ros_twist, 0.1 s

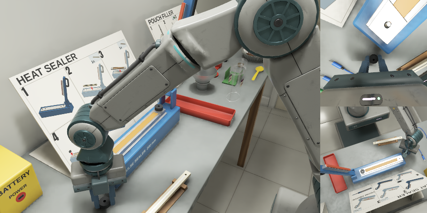R 519 179 17, 0 0 -100, -70 -71 0, 25. Camera 204 443 544, 43 -71 -55, -85 -52 0

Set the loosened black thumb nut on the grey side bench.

twist: {linear: {x: -0.001, y: 0.000, z: 0.010}, angular: {x: 0.01, y: -0.05, z: -0.01}}
gripper: {position: 0.040}
